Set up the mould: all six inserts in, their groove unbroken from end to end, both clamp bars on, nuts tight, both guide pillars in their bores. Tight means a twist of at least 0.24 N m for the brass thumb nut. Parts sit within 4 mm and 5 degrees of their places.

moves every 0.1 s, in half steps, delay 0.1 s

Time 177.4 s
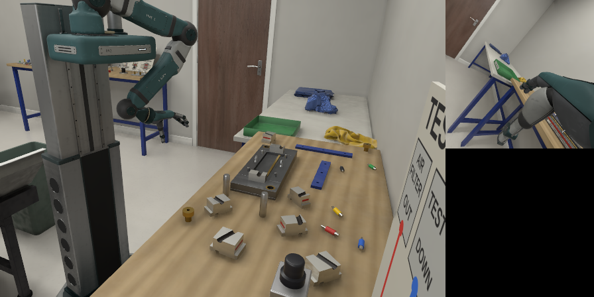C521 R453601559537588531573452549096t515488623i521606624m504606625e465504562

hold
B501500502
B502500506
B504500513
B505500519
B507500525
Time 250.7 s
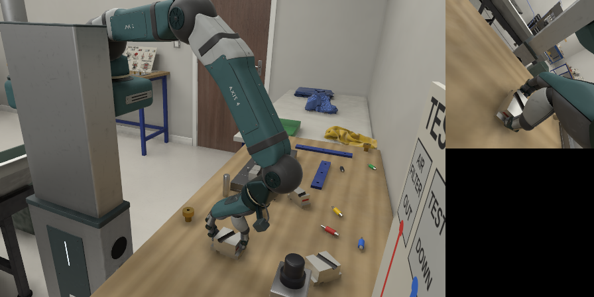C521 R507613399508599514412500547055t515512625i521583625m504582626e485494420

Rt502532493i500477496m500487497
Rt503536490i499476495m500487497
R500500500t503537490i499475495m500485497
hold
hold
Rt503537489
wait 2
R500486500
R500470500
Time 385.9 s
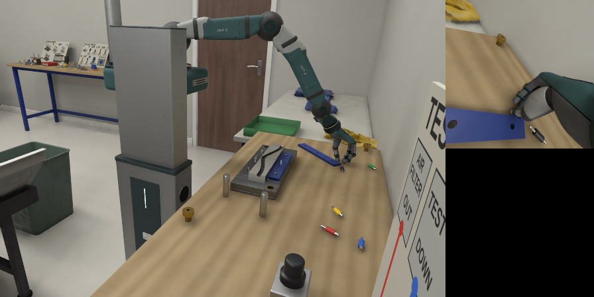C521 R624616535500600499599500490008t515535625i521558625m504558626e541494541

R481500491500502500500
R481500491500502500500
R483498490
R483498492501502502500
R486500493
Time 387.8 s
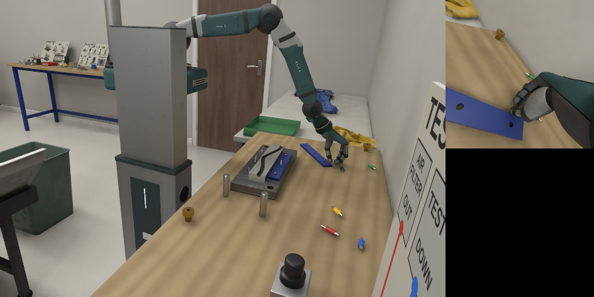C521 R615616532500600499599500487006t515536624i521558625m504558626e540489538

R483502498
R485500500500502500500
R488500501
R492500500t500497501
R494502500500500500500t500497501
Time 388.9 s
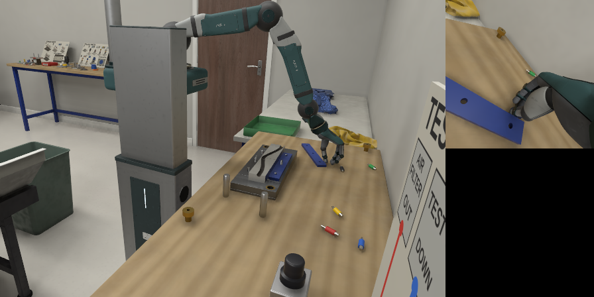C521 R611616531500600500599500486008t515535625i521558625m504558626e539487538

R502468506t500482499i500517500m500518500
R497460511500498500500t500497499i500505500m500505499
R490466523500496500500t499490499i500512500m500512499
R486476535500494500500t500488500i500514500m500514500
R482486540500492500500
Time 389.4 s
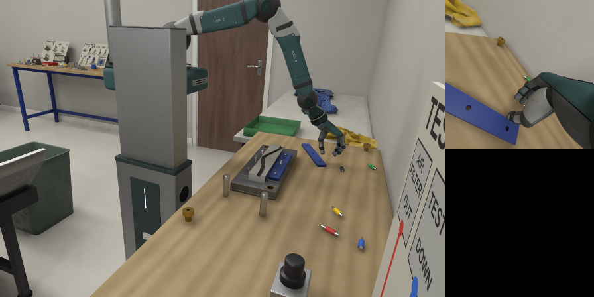C521 R610608535500600500599500488034t515522624i521571625m504571625e537479539

R480490542500492500500
R480494542500492500500t500497500
R479500545500490500500
R479504547500490500500
R479508545501492502500
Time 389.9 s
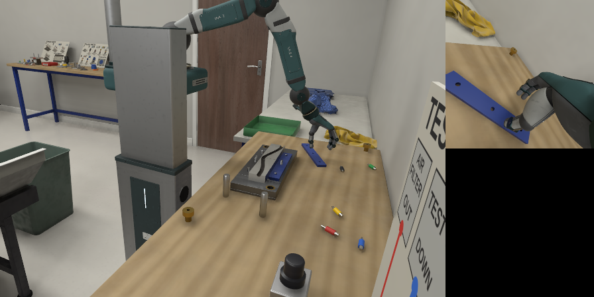C521 R605606546501600499600499496057t515511625i521583625m504583625e536475545

R485508535501492502500
R490508525500494500500
R494506516
R498502509500498500500
R499500504
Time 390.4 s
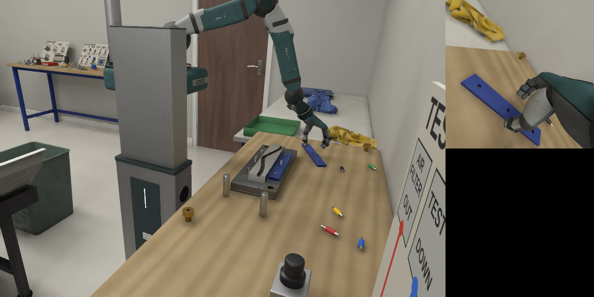C521 R601608554500600499600500502057t515511625i521583625m504583625e536475550

hold
R500500500
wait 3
R500504500
R502508499
R501510498
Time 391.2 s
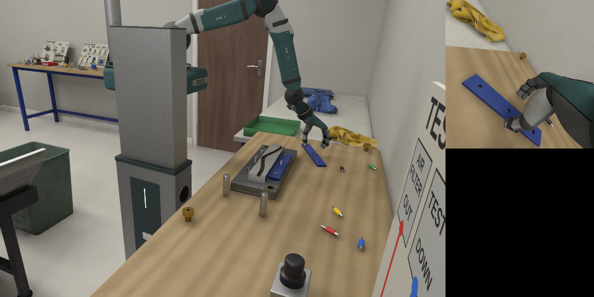C521 R601608554500600499600500502057t515511625i521583625m504583625e536475550

R499512498500502500500
R500512500
R500512500
R500510500
R499510498
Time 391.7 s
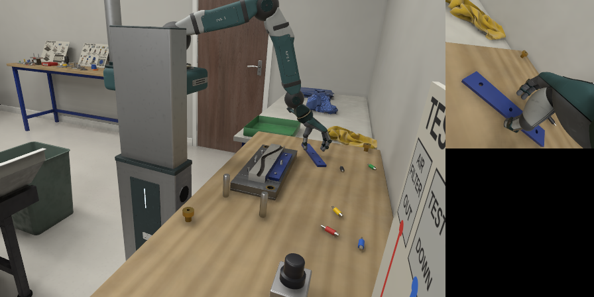C521 R602611554500600499600500501057t515511625i521583625m504583625e538478550

R499512498
R500512500
R500510500
R498510501
R498512501
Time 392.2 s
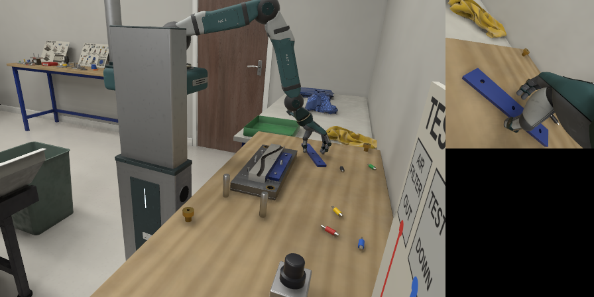C521 R602614553500600499600500501057t515511625i521583625m504583625e538481550

R500512500
hold
R500502500
hold
R501502502
hold
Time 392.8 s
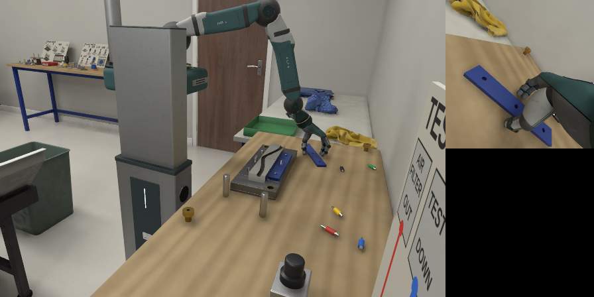C521 R602617553500600499600500501057t515511625i521583625m504583625e539483550

R500500500500500500500
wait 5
Rt500503500i500498500m500497500
Rt500505500i500495500m500495500
Rt500505500m500495500
Rt500505500i500495500m500495500
Rt500504500i500495500m500495500
Rt500504500i500495500m500495500
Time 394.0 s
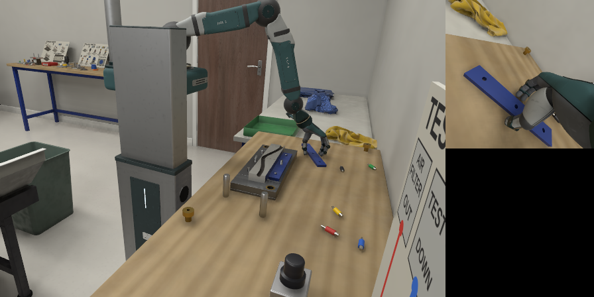C521 R601617553500600499600500501048t515515625i521578625m504578625e539483550

Rt500504500i500495500m500495500
Rt500505500i500495500m500495500
Rt500505500i500495500m500495500
Rt500505500i500495500m500495500
Rt500506500i500499500m500499500
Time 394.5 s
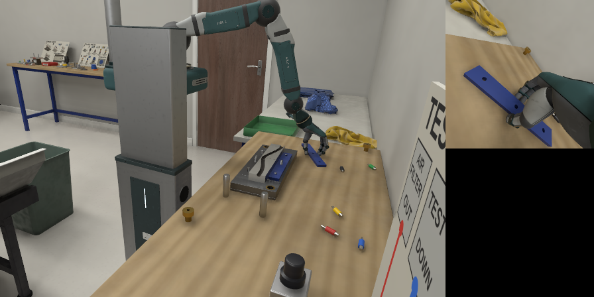C521 R602617553500600499600500501036t515520625i521570625m504570625e539483550

Rt500503499i500498499m500499499
Rt501517496i499489497m500494498
Rt503529491i499480494m500489496
Rt504535487i499476492m500487495
hold
Rt504535487i499476492m500487496
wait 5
R499502496
hold
hold
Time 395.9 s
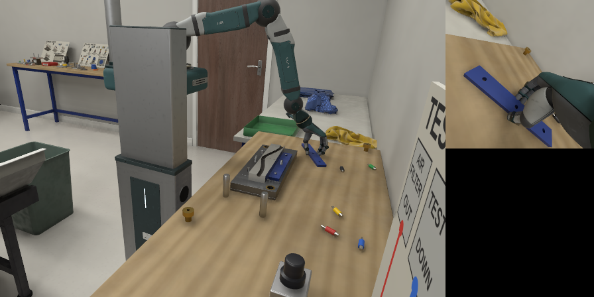C521 R602617554500600499600500501030t515523624i520568625m504568625e539483550

R499490498
R499476498
R501456498
R499444498t502535487i500476491m501487495
R497436497
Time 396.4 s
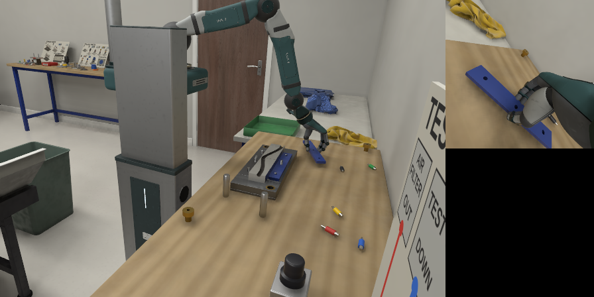C521 R602611553500600499600500501030t516523624i520568625m503568626e538479550

R490436494500502500500
R482444488
R472454481500502500500
R462466475498504501500
R457478472498504501500
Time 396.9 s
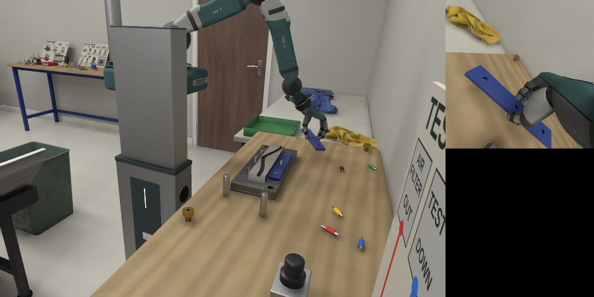C521 R597597550501600499600499499030t515523624i520568625m504568626e532465548

R455486471498504501500
R453490471498504501500
R452492474498504501500
R452492474498504501500
R449492472499504502500
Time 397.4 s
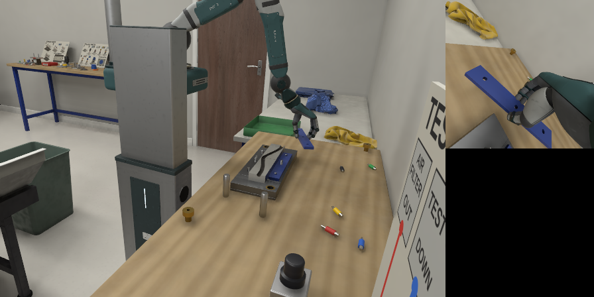C521 R584595543501600497600499495030t515523624i520568625m504568626e527459544

R451492472499506502500
R451494470498506501500
R449494470498506501500
R451494470500508500500
R452496469500510500500t501535487
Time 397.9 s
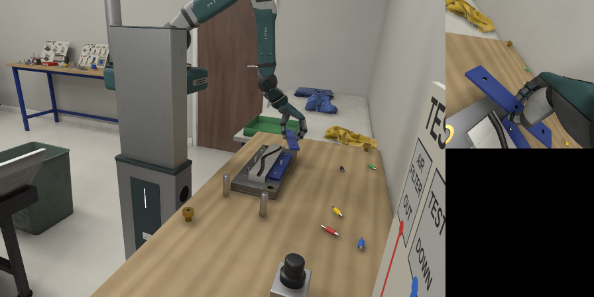C521 R570594535500600496599500490030t515523624i520568625m504568626e524455540

R452498469500510500500
R452498469500510500500
R452500467501510502500
R450502468501512502500
R450504468500512500500
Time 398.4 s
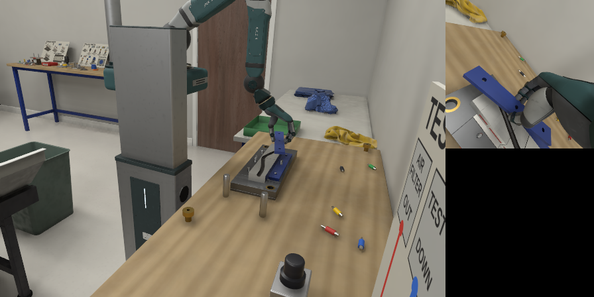C521 R557594527499600496598500480030t513523624i520567625m504568626e522454534

R452506467498512501500
R452508467498512501500
R450508468498512501500
R451508470500514500500
R454506473500514500500
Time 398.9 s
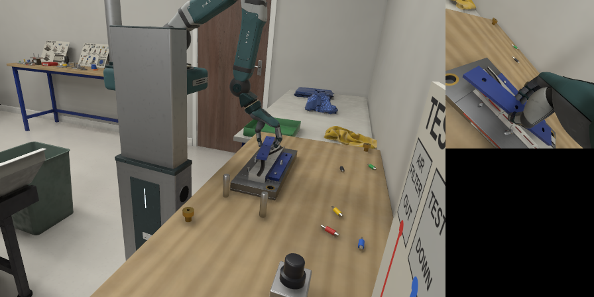C521 R544597519499600496595499469030t513523624i520567625m504568626e521456525

R461504477501510502500
R471502483501508502500t504535487m501486494
R483498490
R490496494498502501500
hold
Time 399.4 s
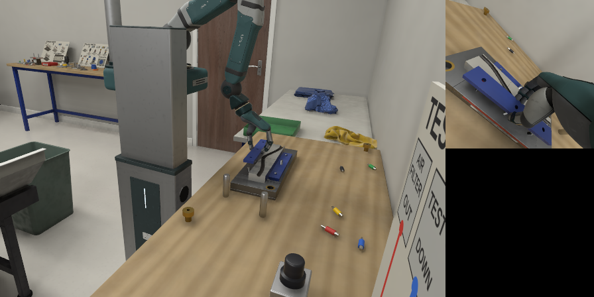C521 R537599515498600496592500461030t513523624i520567625m504568626e520458519

R498498499
hold
R499496498
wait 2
Rt505535487m500486494
hold
